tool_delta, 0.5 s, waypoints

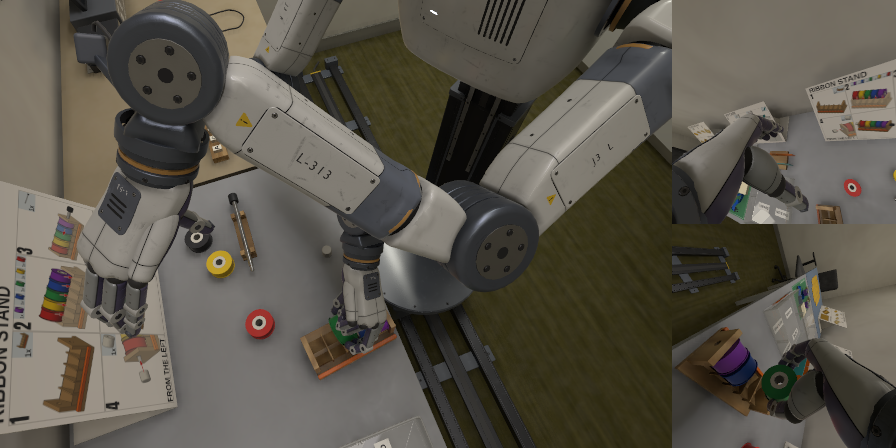R -8 701 171, -49 84 -25, 46 0 -89, 50, tips 15 13 124, 24 78 125, 6 78 125, -10 43 56, -22 42 51. L -197 377 158, 0 100 0, 65 0 76, 96, tips 15 12 123, 21 -106 124, 4 -106 125, -13 -107 122, -28 -104 102. Base. Camera 814, -3 88 47, 100 4 0

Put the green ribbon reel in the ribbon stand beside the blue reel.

R523501530500499501486t501515498i499492499m500493499r500500500l500500500 L500500500 B500500500
